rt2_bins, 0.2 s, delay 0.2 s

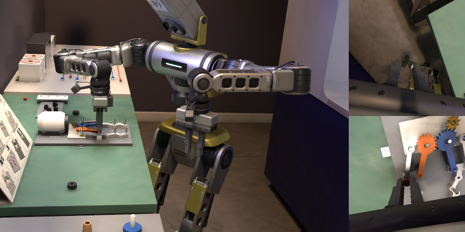R 354 -128 965, 0 0 -100, -63 -78 0, 14. L 400 320 1032, 0 0 -100, 14 -99 0, 26. Base. Camera 1380 992 1547, -75 -57 -33, -63 78 7

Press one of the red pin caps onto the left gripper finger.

0 128 128 122 128 128 128 240 128 128 128 128 128 128 195 128 128 128
